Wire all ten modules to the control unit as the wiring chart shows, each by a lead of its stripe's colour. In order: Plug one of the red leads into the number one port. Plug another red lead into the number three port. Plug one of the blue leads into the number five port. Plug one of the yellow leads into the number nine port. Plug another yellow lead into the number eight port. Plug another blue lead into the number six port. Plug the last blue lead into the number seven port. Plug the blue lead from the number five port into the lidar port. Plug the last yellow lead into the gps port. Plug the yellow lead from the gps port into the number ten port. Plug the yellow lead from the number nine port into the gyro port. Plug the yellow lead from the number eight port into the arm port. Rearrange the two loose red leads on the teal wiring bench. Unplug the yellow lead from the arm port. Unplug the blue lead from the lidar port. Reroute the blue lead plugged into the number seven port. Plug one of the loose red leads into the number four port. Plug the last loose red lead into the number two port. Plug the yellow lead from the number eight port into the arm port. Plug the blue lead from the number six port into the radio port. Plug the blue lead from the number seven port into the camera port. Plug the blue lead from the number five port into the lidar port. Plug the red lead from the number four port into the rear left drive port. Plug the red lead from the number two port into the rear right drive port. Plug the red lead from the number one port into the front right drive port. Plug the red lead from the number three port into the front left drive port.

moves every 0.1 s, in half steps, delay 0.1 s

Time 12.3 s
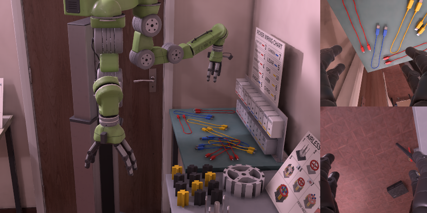C522 R460666532496600500597504475126t518426647i518574647m482574647r482426647e452633604 L571681793487599503483501401101t518559647i518442647m482442647r482558647e515634760

L473588541506482520500t500495500i500511500m500511500r500489500e512520516
L473590543506482520500t500493500i500511500m500511500r500489500
L475590540504482520500t500492500i500511500m500511500r500489500
L475586540504482518500t500491500i500512500m500512500r500488500
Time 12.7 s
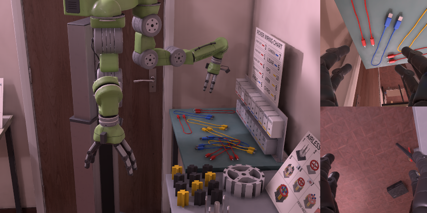C522 R459666532496600500597504475126t518426647i518574647m482574647r482426647e452633604 L565700801471596503497502400080t518552647i518455647m482455647r482545647e520638765

L475584538502482518500t500491500i500512500m500512500r500488500
L477572532502486516500t500491500i500512500m500512500r500488500
L480556526502488512500t500492500i500512500m500512500r500488500
L486538516502492506500t500489500i500513500m500513500r500487500
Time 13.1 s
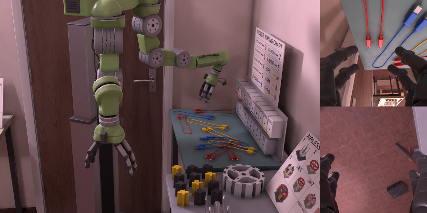C522 R460666532496600500597504475126t518426647i518574647m482574647r482426647e452633604 L560716808458591500508503400055t518540647i518469647m482469647r482531647e526641771

L492522510502496502500t500488500i500506500m500506500r500494500
L496510504t500488500i500506500m500506500r500494500
Lt500491500i500502500m500502500r500498500
L498498500500500500500t500493498i500514496m500514496r500486496
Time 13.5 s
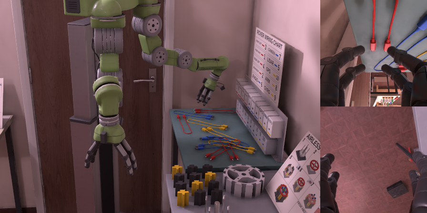C522 R459666532496600500597504475126t518426647i518574647m482574647r482426647e452633604 L559720810456590499511504401034t518528647i518478647m482478647r482522647e527642773

Lt500497500i500501500m500501500r500499500
Lt500495498i500505498m500505498r500495498
Lt500498500i500495501m500495501r500505501
hold
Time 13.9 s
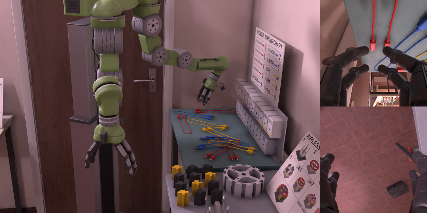C522 R459666532496600500597504475126t518426647i518574647m482574647r482426647e452633604 L559720810456590499511504401022t518521646i518484646m482484646r482516646e527642773

Lt500500501
Li500498501m500498501r500502501
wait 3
L498500502500500498500t500498499i500503499m500503499r500497499
L498502502500500496500t500494498i500510497m500510497r500490497
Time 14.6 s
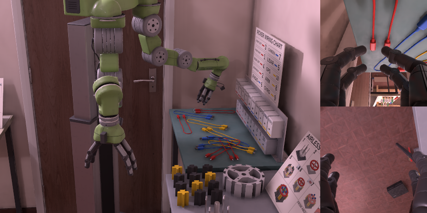C522 R459666532496600500597504475126t518426647i518574647m482574647r482426647e452633604 L559720810456590499511504401024t518520646i518480647m482480647r482520647e526642772

L498504500500500490500t500498500i500504499m500504499r500496499
L498508500502500486500t500494498i500509497m500509497r500491497
L498510502502500482500t500503502i500495502m500495502r500505502
L500512502500500480500t500503501
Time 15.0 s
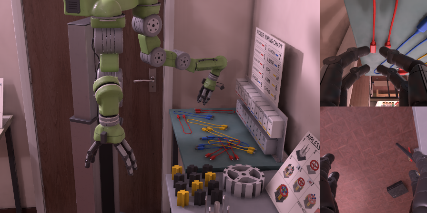C522 R460666532496600500597504475126t518426647i518574647m482574647r482426647e452633604 L559722810463593500512504401010t518515645i518488644m482488644r482512644e522645770

L498514500500500476500
L498516502502500476500
L498516502502502476500i500499500m500499500r500501500
L500514502500502478500
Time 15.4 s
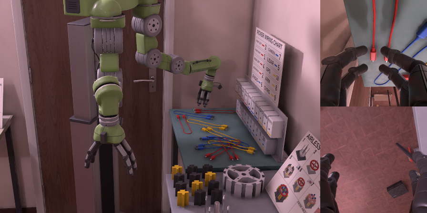C522 R459666532496600500597504475126t518426647i518574647m482574647r482426647e452633604 L561726810479598500512503401021t518519646i518482647m482482647r482518647e514650767

L498514500500500480500
L498510502500500484500
L498508502500500488500
L500504502500500492500
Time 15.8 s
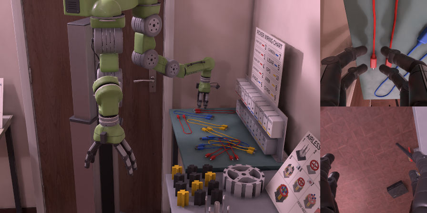C522 R459666532496600500597504475126t518426647i518574647m482574647r482426647e452633604 L561729811492600500512501401021t518519646i518482647m482482647r482518647e509653765

L498502500
hold
hold
hold
